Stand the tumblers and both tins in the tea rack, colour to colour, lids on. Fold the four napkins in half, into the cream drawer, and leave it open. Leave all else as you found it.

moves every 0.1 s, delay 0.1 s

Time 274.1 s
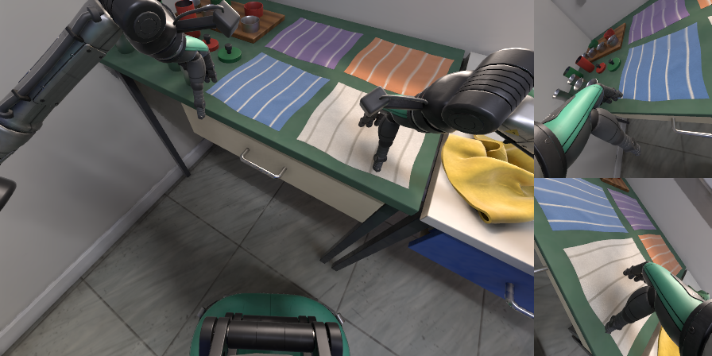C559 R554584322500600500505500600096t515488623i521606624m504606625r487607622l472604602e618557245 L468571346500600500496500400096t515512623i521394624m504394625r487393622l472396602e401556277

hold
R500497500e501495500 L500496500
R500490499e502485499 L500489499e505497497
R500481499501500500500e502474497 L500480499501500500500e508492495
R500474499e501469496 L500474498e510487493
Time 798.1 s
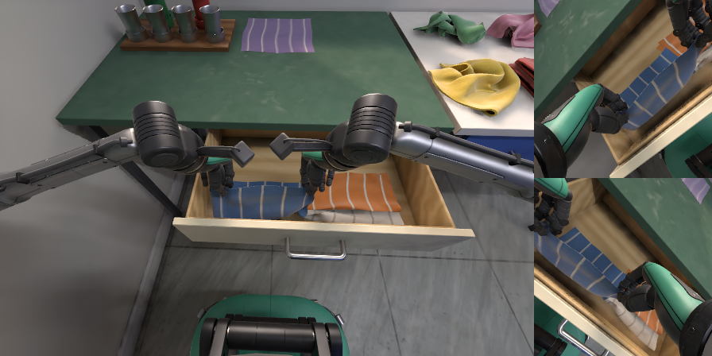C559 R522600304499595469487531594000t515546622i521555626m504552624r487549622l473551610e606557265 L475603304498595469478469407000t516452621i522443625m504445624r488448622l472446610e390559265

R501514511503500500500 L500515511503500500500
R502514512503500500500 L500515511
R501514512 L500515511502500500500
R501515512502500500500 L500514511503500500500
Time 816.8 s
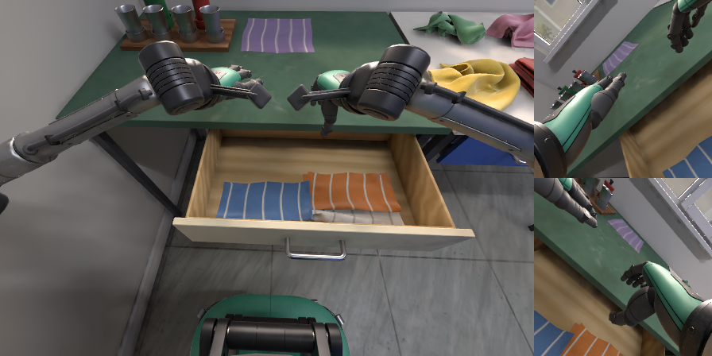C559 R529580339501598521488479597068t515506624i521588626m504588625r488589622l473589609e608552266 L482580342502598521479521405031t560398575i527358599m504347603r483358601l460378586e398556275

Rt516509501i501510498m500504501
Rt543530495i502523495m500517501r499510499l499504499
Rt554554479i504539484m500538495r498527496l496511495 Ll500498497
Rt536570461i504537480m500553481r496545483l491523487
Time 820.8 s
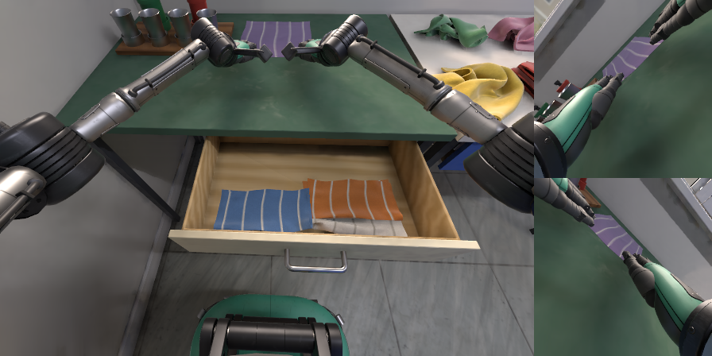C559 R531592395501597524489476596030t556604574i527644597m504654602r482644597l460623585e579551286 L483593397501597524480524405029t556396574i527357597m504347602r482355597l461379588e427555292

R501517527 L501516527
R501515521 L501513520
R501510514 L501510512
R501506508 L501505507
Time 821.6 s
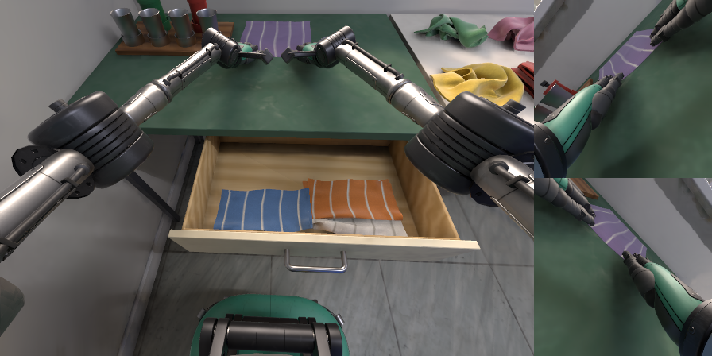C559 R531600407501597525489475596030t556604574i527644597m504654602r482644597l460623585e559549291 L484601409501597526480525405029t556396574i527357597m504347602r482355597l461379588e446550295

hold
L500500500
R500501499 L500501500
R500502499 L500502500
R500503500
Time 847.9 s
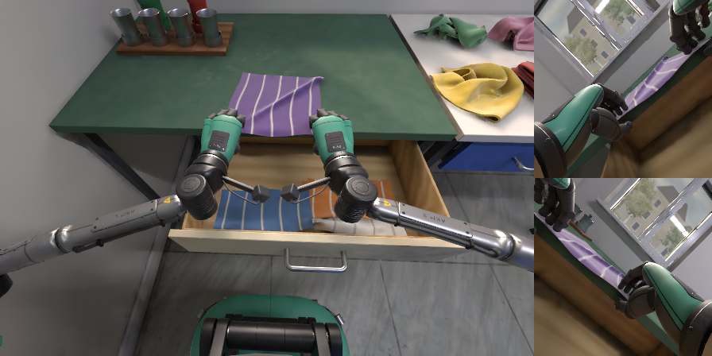C559 R529594339504571571486430570018t515533623i520565625m504565625r488561622l472564609e608569250 L482594340503571571480570431021t515470624i521433626m504436625r488437622l472435609e395574257

Rt501504499i500495499r500499500 Lt501493498i500505499m500502499r500504500l500504500
Rt501505499i500494499m500497500r500498500l500498500 Lt500499500i500503500m500501500r500500499l500500499
Rt500506499i500493499 Lt500497499i500503499r500502500l500502500
Rt500506498m500497499r500498500l500498500 Lt501492497i499507498m500502499
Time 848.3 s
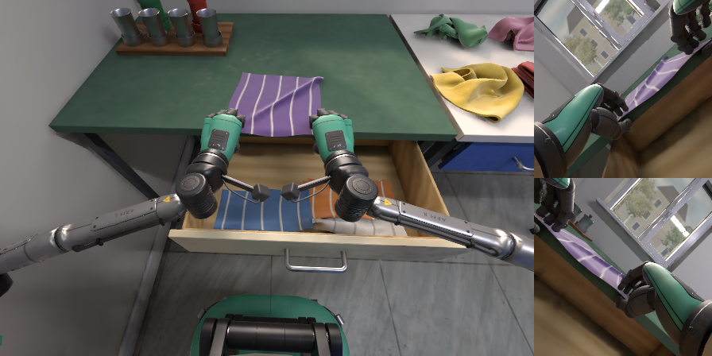C559 R529593339503571571486430570011t516537622i520563625m504563625r488560622l472562609e609569250 L482593340503571571480570431014t515466623i521435626m504437625r488440622l472438609e395573257

R500501500t500499501i500495499m500499500r500498500l501498500 Lt500501500i499503499m501500500r500501500l500501500
Rt500496501m500499500r500498500l501498500 Lt500497500i500505499m500501500r500501500l500501500
Rl500498500 L500501500t500493498i500508498m500503499l500501500
Rt500499501 Lt501489497i500509498
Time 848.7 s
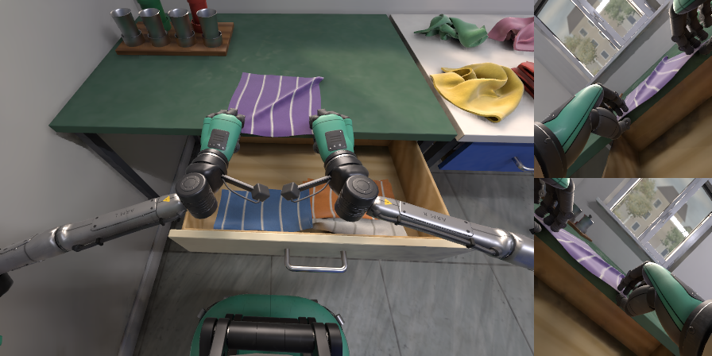C559 R529593339503571571486430570008t516539622i521562625m504561624r488558622l473560609e609569251 L482593340503571571480570431012t515464623i521436625m504438625r488441622l472439609e395573257

Lt499508502i500502500m500500501r500496500l500496500
R500501499 Lt499508503m500499501r500501500l501500500
R500501498i500495499m500499500r500499500l500499500 L500501500t500498500i499505499m500501500l500502500
R500500497t500501499i500494499 L500500500t502484495i499510497m500504499
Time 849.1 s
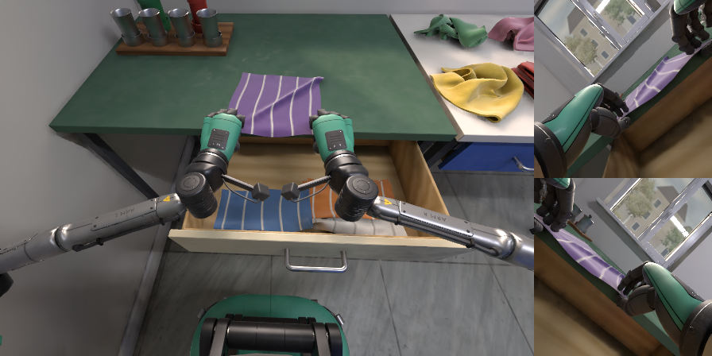C559 R529593339503571571486430570009t516538623i521562625m504561624r488557622l472559609e609569251 L482593340503570571480570431011t515463623i521437626m504439625r488440622l472437609e395573257

R499500497t500503499i500493499m500498500r500498500 Lt502481493i499513496m500506498r500502500l500502500
R499499497t500504499i500492498 L500500499t499506503i500499500m500503501
R500499497t500504499m500498500 L500500498t499507503i500501500m500500501l500501500
R500499497t500504499i500491498m500498500l500499500 L500500498t500503501i500504499m500501499r500502500l500502500
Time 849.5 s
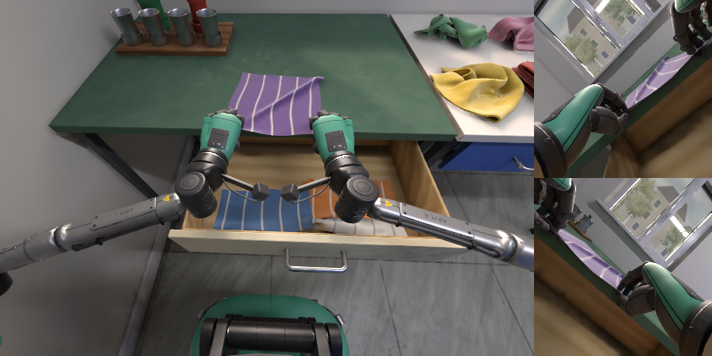C559 R529593338504571571486430570005t516541622i521561626m504559625r488555622l472558609e609569250 L482593340503571571480570431000t516454621i520439625m504440625r488443622l472441609e395573257

Rt500504499i500492498r500499500 L500499498t501496499i500505499m500503499l500503500
Rt500505498i499491497m500497499l501498500 Lt501495498i500506499m500503499r500502500
Rt501506498i499490497m500497499r500498500 Lt500495498m500503499
Rt501507498m500497499l500498500 Lt500495498i500506498
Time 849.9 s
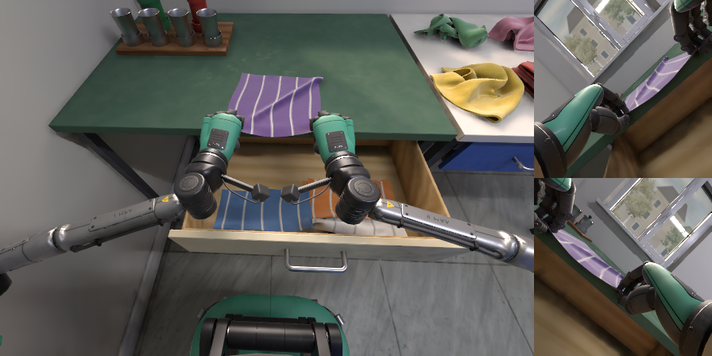C559 R529592338504571571486430570000t516544621i521559626m504557625r488554622l472556609e609569250 L482592340503571571480570431000t516456622i521440625m504442625r488445622l472444609e395573257

Rt501508497i500490497m500496499 Lt501494498m500502499
Rt501509496i500490496r500499500 Lt501493498i500507498
Rt501510496i500489496m501495498l500499500 Lt501492497i500507498m500502499
Rt501511495i499488496 Lt501491496i500508497m500503499r500501500
Rt501512495m500494498 Lt501490496i499509497
Rt501513494r500499500 Lm501503499
Ri499488495l500499500 Lt501489495i499510497m501504499
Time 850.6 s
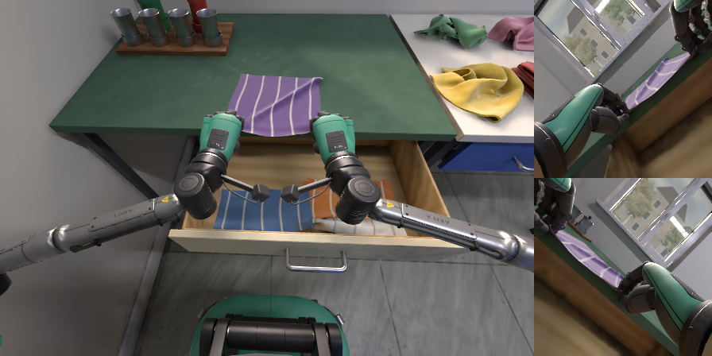C559 R529592338503571571486430570000t516545621i521557625m504557625r488552622l472554609e609569250 L482592340503571571480570431000t516454622i521441625m504443624r488446622l472444609e395573257

Rt502514494i499487495m501493497r500499500 Lt501487494i500511496l500501500
Lt502486494m500505498
R500499500499500500500 L501498500t502485493i499512496
R500495500498500500500 L501494500499500500500i499512496
R501487501496500500500 L500487501497500500500r500501500
R501480501494500500500r500499500 L499480502494500500500
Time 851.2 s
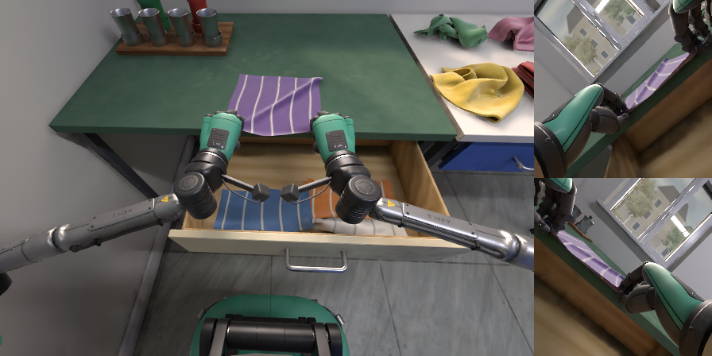C559 R529591337503572569486432572000t516545621i520556625m504555625r488551622l472553609e609568250 L482591339503571570480569430000t516453622i521441625m504445624r488447622l472445609e395573257

R501473500492500501500 L498473501491500501500
R500468500489500501500l501499500e503483514 L498468501489500501500l500501500e498483516
R500465501488500500500e501480517 L498466500488500501500m500504498e500482519
R500463502488500500500e499480519 L499465501488500500500e502483520
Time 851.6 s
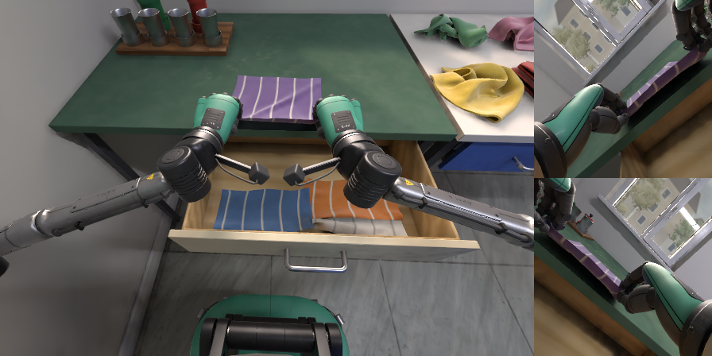C559 R529582337502579562487439578000t516545621i520556625m504554624r488550622l472553609e610564254 L481582340503578562479561424000t516453622i521441626m504445624r488448622l472445609e394569261

R501464501488500500500 L500465500488500500500e505485520
R501463500488500501500 L499464500488500500500e507484521
R500463499488500501500 L498463499488500501500i499513495
R499462499488500500500 L497463499488500501500
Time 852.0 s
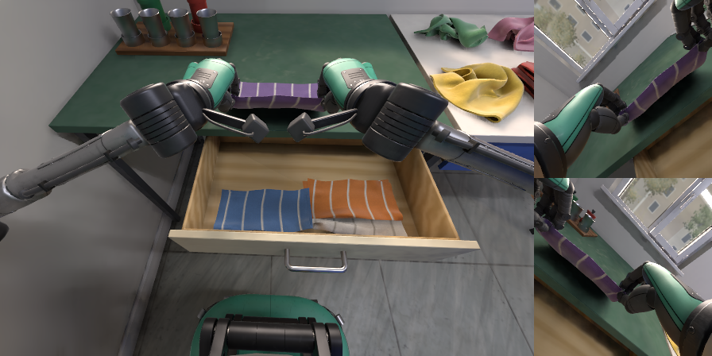C559 R529568337502588548487453587000t516546621i520556625m504554624r488550622l473552609e609556261 L481569339503588548479548415000t516453622i521441626m504445624r488448622l472446609e396562269

R498463499488500500500 L497463497488500501500
R497464498488500500500 L498464495488500500500
R497466495488500500500 L498464493488500500500
R496465492488500500500 L497464491488500501500
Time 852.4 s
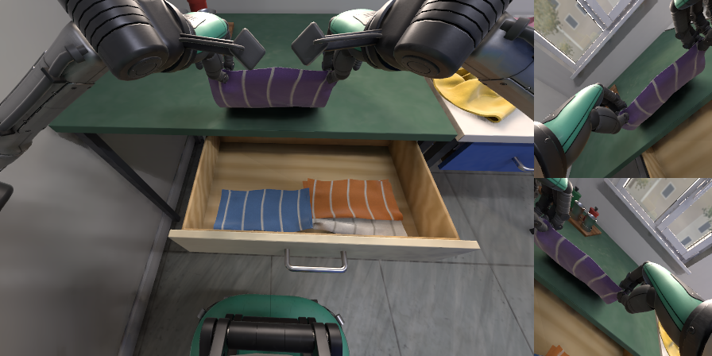C559 R528554336501595533487468594000t516546621i520556625m504554624r488550622l473552609e605550270 L480554337502594533479533408000t517453622i522441626m504445624r488448622l472446609e401556278

R495466489488500501500 L496464490488500501500e512476518
R494467488488500501500e484476519 L495466490488500501500e508471515
R495472488489500500500e489473514 L496471491489500500500e503469511
R497477489491500500500e495473508 L498477492491500500500e500472507
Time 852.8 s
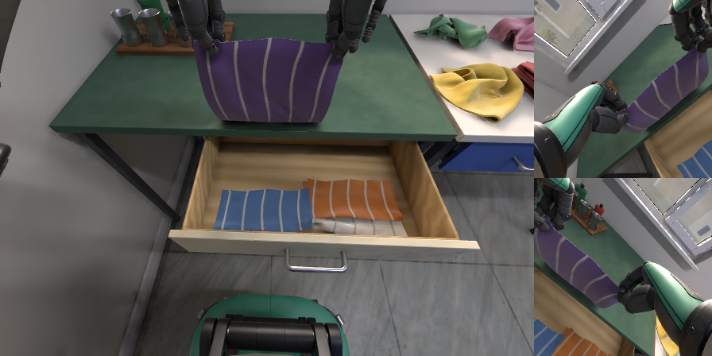C559 R526540332500599516487484598000t516546621i520556625m504554624r488550622l473552609e598542278 L479540333501599517478517404000t517453622i522441626m504445624r488448622l472446609e405546285

R498484492494500500500e499479503 L499484494494500500500e499478503
R499490496e501486501 L499490496e498485501
R500496498498500500500e501493500 L500496498499500500500
L500499500499500500500
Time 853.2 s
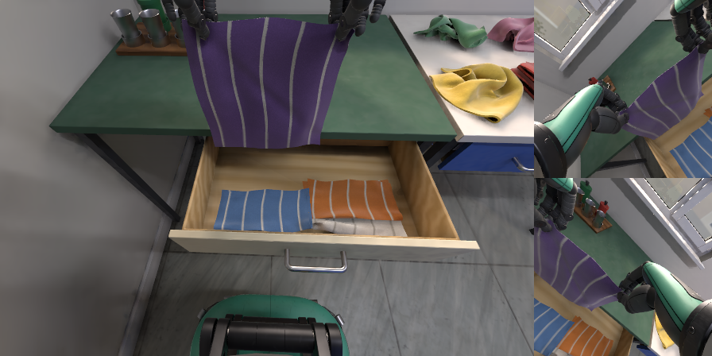C559 R525533328500600507487493599000t516546621i520556625m504554624r488550622l473552609e597533280 L478533330501600508478508403000t517453622i522441626m504445624r488448622l472446609e405537287

hold
R500500500
hold
hold
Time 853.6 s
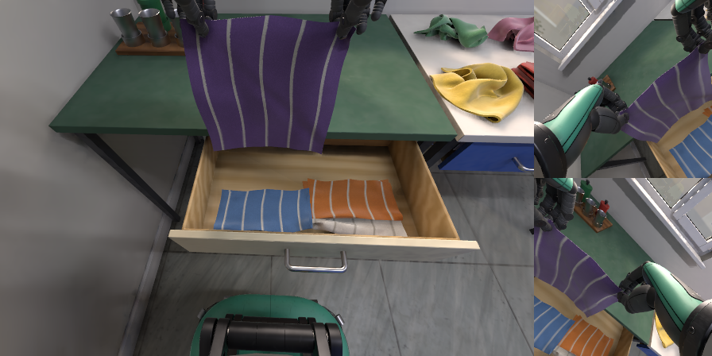C559 R525533328500600506487494599000t516546621i520556625m504554624r488550622l473552609e597533280 L478533330501600507478507403000t517453622i522441626m504445624r488448622l472446609e405537287

hold
hold
hold
hold
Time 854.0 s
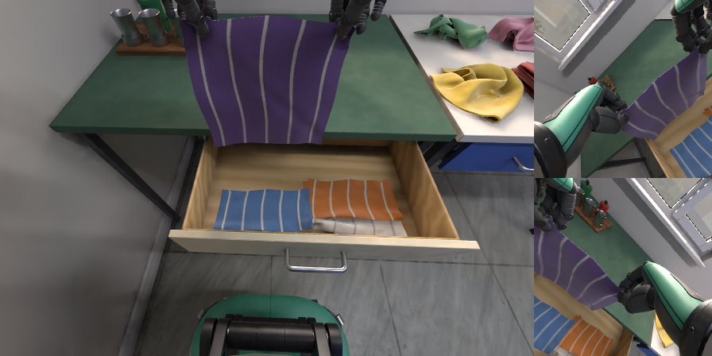C559 R525533328500600506487494599000t516546621i520556625m504554624r488550622l473552609e597533280 L478533330501600507478507403000t517453622i522441626m504445624r488448622l472446609e405537287

hold
hold
hold
hold
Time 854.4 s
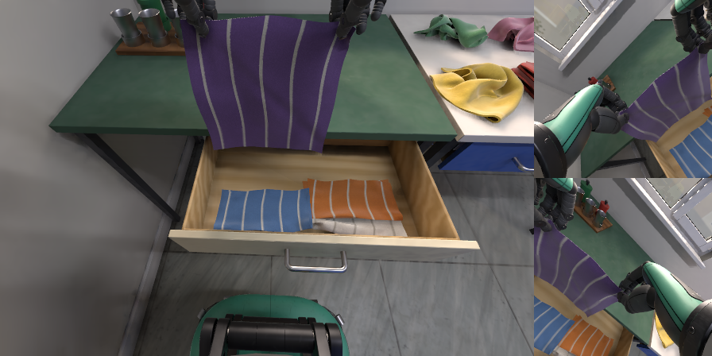C559 R525533328500600506487494599000t516546621i520556625m504554624r488550622l473552609e597533280 L478533330501600507478507403000t517453622i522441626m504445624r488448622l472446609e405537287

hold
hold
hold
hold
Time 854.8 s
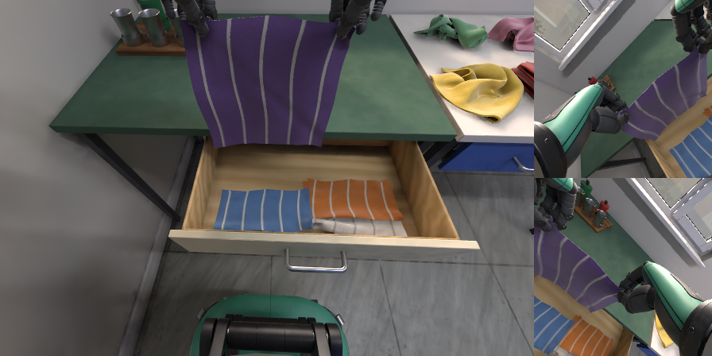C559 R525533328500600506487494599000t516546621i520556625m504554624r488550622l473552609e597533280 L478533330501600507478507403000t517453622i522441626m504445624r488448622l472446609e405537287

hold
hold
hold
hold
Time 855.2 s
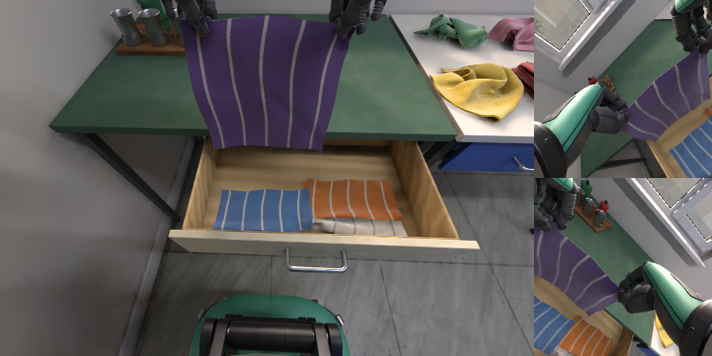C559 R525533328500600506487494599000t516546621i520556625m504554624r488550622l473552609e597533280 L478533330501600507478507403000t517453622i522441626m504445624r488448622l472446609e405537287

hold
hold
hold
hold
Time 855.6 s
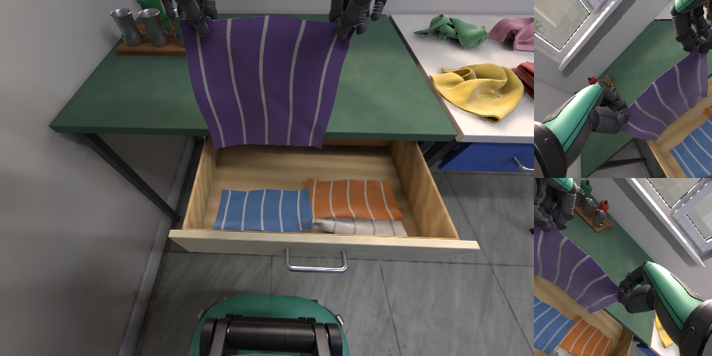C559 R525533328500600506487494599000t516546621i520556625m504554624r488550622l473552609e597533280 L478533330501600507478507403000t517453622i522441626m504445624r488448622l472446609e405537287

hold
hold
hold
hold
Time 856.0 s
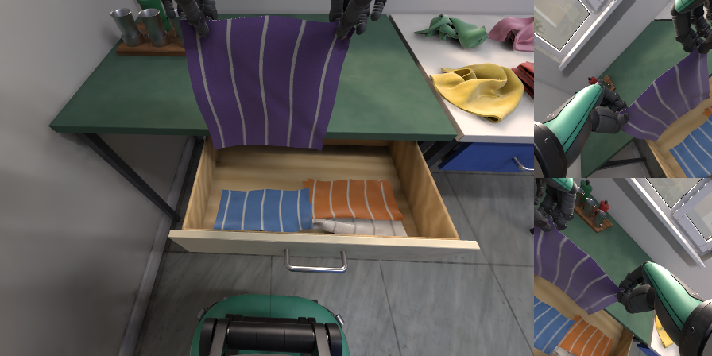C559 R525533328500600506487494599000t516546621i520556625m504554624r488550622l473552609e597533280 L478533330501600507478507403000t517453622i522441626m504445624r488448622l472446609e405537287

hold
hold
hold
R500503501 L499503501
R499507502499500500500e504498498 L499507502499500500500e494498497
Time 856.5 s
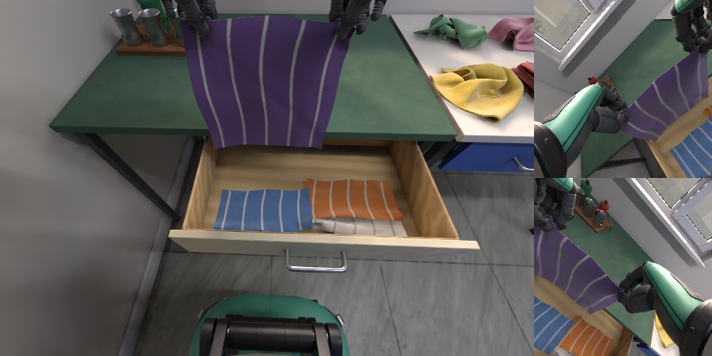C559 R525533328500600506487494599000t516546621i520556625m504554624r488550622l473552609e597533280 L478533330501600507478507403000t517453622i522441626m504445624r488448622l472446609e405537287

R499515504497500500500e506497496 L498514504497500500500e491497494
R499521505496500500500e505501496 L497518504496500500500e491500494
R498525506496500501500e501507498 L497522505496500500500
R497526506496500501500e500511499 L498524505496500500500
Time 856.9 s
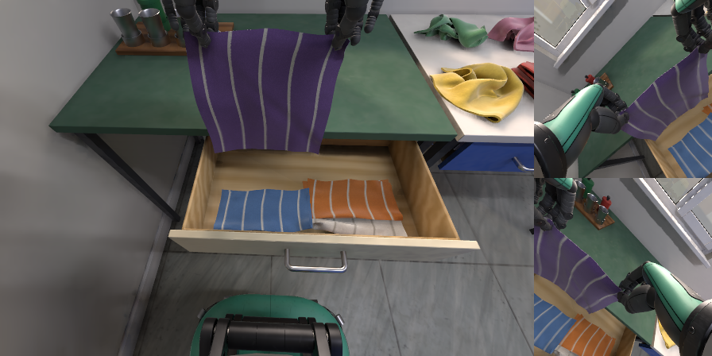C559 R525538329500600503487497599000t516546621i520556625m504554624r488550622l473552609e599533279 L477538332500600504478504402000t517453622i522441626m504445624r488448622l472446609e402536285

R497525506496500500500 L498524506496500500500
R497525506496500500500 L498524506496500500500
R497524505496500500500 L498525506496500500500
R497523504496500500500 L499525506496500500500
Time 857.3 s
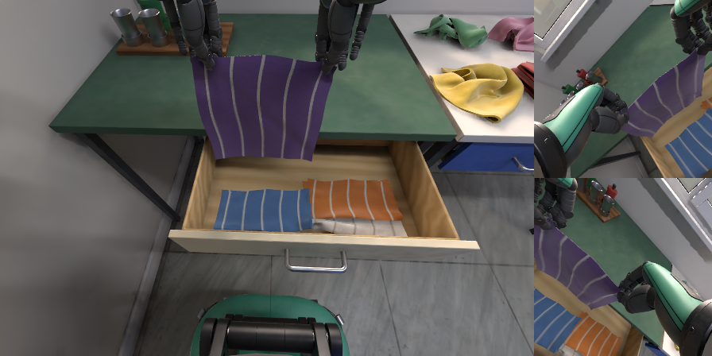C559 R523550332500600496487503599000t516546621i520556625m504554624r488550622l473552609e598538279 L476549334500600497478497402000t517453622i522441626m504445624r488448622l472446609e401541283

R498523504497500500500 L499525505497500500500
R499523504497500501500 L499524504497500500500
R501522504497500501500 L500523504497500500500
R501520504497500500500 L500520504497500500500
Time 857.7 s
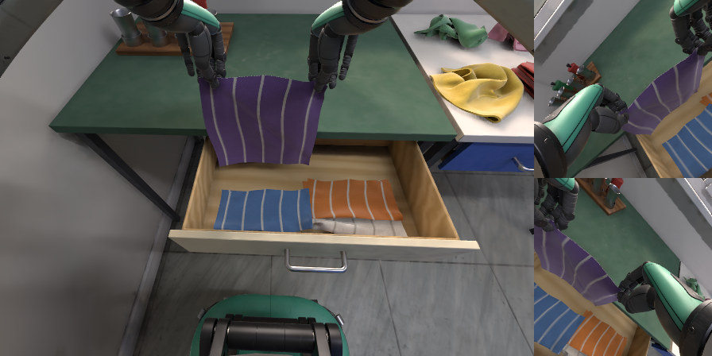C559 R523559333500600492487508599000t516546621i520556625m504554624r488550622l473552609e598541279 L476558336500600493478493403000t517453622i522441626m504445624r488448622l472446609e400545282

R501515504 L500514504
R501509502 L499508502
R501503501 L499503501
hold
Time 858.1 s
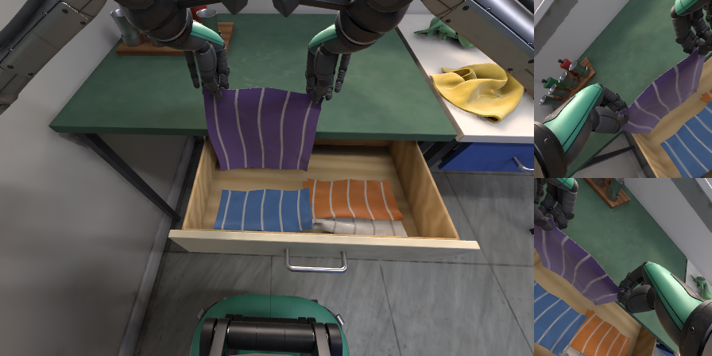C559 R523565335500599489487511599000t516546621i520556625m504554624r488550622l473552609e598544278 L476564337500599490478490403000t517453622i522441626m504445624r488448622l472446609e401547281

hold
hold
hold
hold
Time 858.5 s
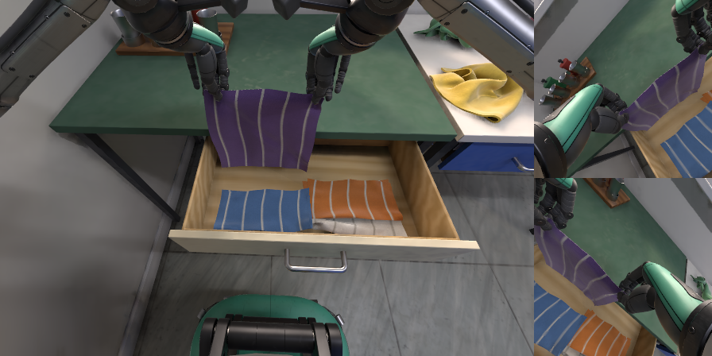C559 R523565335500599490487510599000t516546621i520556625m504554624r488550622l473552609e598544278 L476565337500600490478490403000t517453622i522441626m504445624r488448622l472446609e400547281

hold
hold
hold
L500500500499500501500
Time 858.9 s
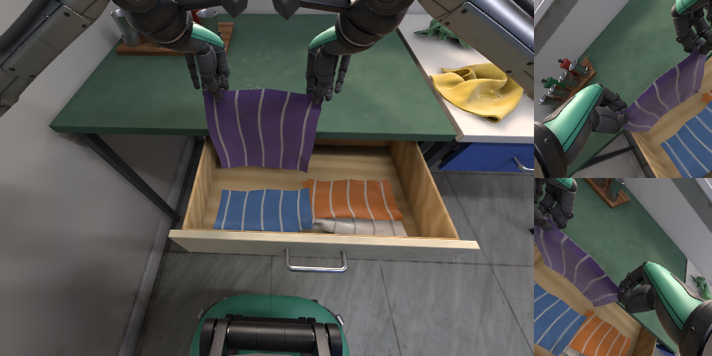C559 R523565335500599490487510599000t516546621i520556625m504554624r488550622l473552609e598544278 L476565337500600490478490403000t517453622i522441626m504445624r488448622l472446609e400547281

hold
L500500499500500500500
hold
hold
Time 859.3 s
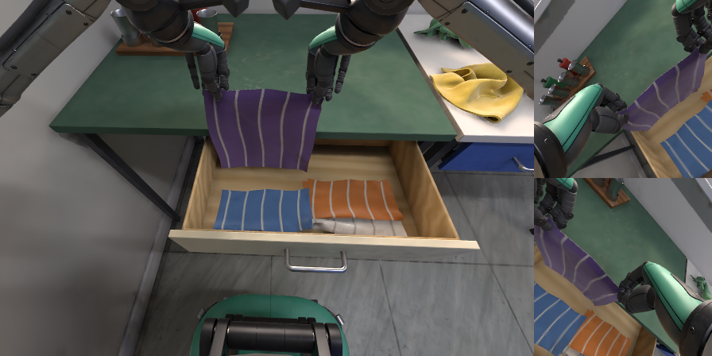C559 R523565335500599490487510599000t516546621i520556625m504554624r488550622l473552609e598544278 L476565337500599489478490403000t517453621i522441626m504445624r488448622l472446609e401547281

L500499500
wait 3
R500506492498500500500 L500506492498500500500
R499513484496500500500 L500513484497500500500
R499518479496500500500 L500519478496500500500
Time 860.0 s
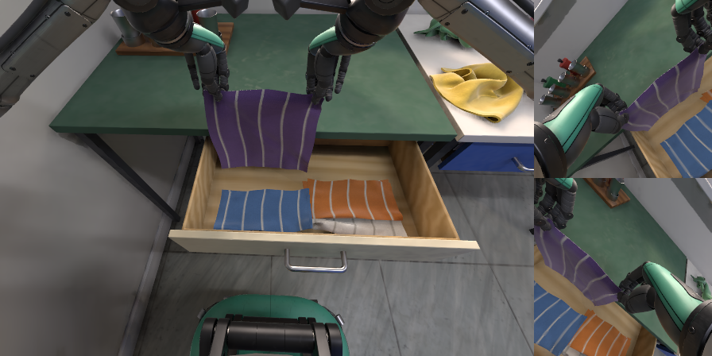C559 R523566334499599489487511599000t516546621i520556625m504554624r488550622l473552609e598544278 L476565336500599489478489403000t517453621i522441626m504445624r488448622l472446609e400547281

R498517478496500500500e507505493 L500519476496500500500
R498519477495500500500e507505493 L500520476495500501500
R498519476495500500500 L499520477495500501500
R498519476495500500500 L499521477495500500500
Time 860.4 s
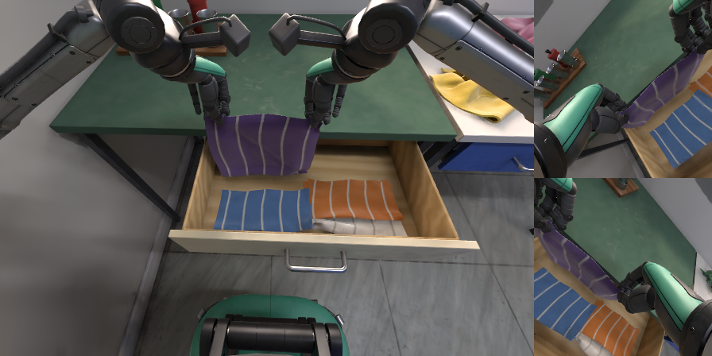C559 R523573325499599483487517598000t516546621i520556625m504554624r488550622l473552609e601547275 L476573327500599483478484404000t517453621i522441626m504445624r488448622l472446609e397551277

R500518476496500500500 L499521477496500500500e490504489
R500518477496500500500 L499521476496500500500
R499519477495500500500 L500520476496500500500
R498519478495500501500 L500520476495500500500
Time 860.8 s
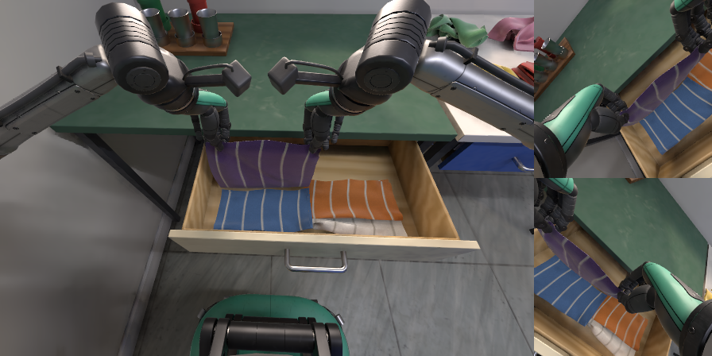C559 R522581315499597477487522597000t516546621i520556625m504554624r488550622l473552609e603550271 L475582317499598478478478405000t517453621i522441626m504445624r488448622l472446609e394552273

R498519478495500500500 L499521477495500500500
R499519478495500500500 L499521477495500500500
R500520479496500500500 L500521478496500500500
R501520483 L499520483497500501500
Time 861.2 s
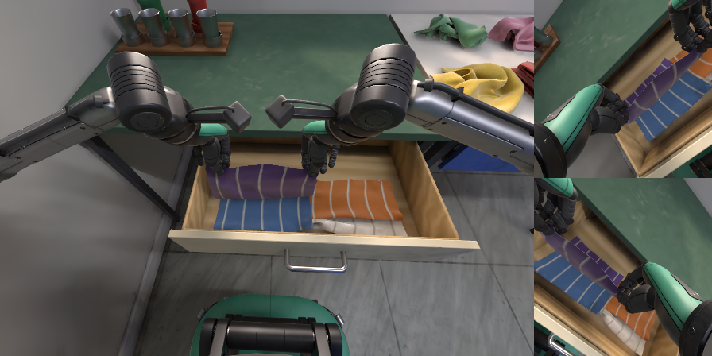C559 R521590305499595470487530595000t515546621i520556625m504554624r488550622l473552609e605554267 L475591307499596471479471407000t517452621i522441626m504445624r488448622l472446609e391556268

R501518488499500500500 L499519488
R501512493 L499515494
R500508496 L499510497
hold
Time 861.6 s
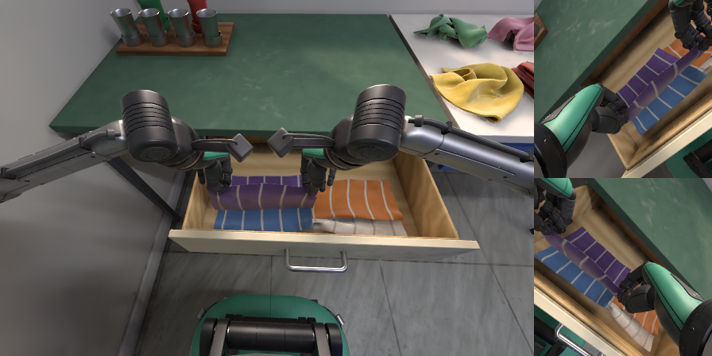C559 R522596301499595469487531594000t516546621i520556625m504554624r488550622l473552609e606556265 L475598302499595469479469407000t517452621i522441626m504445624r488448622l472446609e390557266

hold
hold
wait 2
R501504503 L500504503
R501509506 L500509506
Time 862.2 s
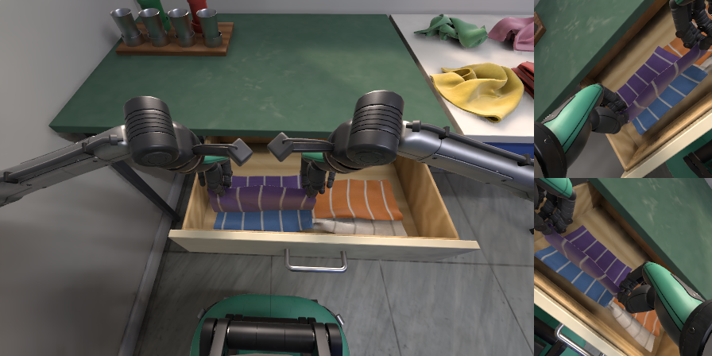C559 R522597300499595469487531594000t516546621i520556625m504554624r488550622l473552609e606557265 L474599302499595469479469407000t517452621i522441626m504445624r488448622l472446609e390557265

R501514508 L500513508
R500515510501500500500e500501500 L500515509501500499500
R500514512502500500500 L499515510502500500500
R500512513504500500500 L499513511503500500500
